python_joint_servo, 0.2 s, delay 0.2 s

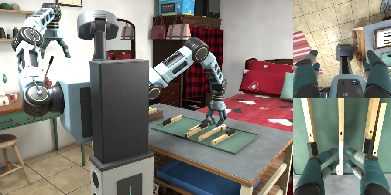R joints 26 139 -97 94 -30 47 93, 40 -674 58, 0 0 -100, 97 23 0, 19, tips 19 -18 131, 19 18 131, -19 18 131, -19 -18 131. L joints 139 2 -111 41 -44 115 -49, 475 60 429, 0 0 -100, 0 -100 0, 112, tips 19 66 131, 19 -66 131, -19 -66 131, -19 66 131. Torso joints 613. Base. Camera -874 406 520, 81 -54 -23, -56 -83 0
right.servo_j([0.460, 2.425, -1.687, 1.639, -0.531, 0.814, 1.623])
right.gripper.move(0.019)
right.move_thumb(0.019, -0.018, 0.131)
right.move_index(0.019, 0.018, 0.131)
right.move_middle(-0.019, 0.018, 0.131)
right.move_ring(-0.019, -0.018, 0.131)
left.servo_j([2.421, 0.038, -1.934, 0.721, -0.765, 2.012, -0.862])
left.gripper.move(0.112)
left.move_thumb(0.019, 0.066, 0.131)
left.move_index(0.019, -0.066, 0.131)
left.move_middle(-0.019, -0.066, 0.131)
left.move_ring(-0.019, 0.066, 0.131)
torso.move(0.613)
base.move(0.000, 0.000, 0.000)

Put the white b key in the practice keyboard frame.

right.servo_j([0.464, 2.418, -1.704, 1.642, -0.525, 0.800, 1.630])
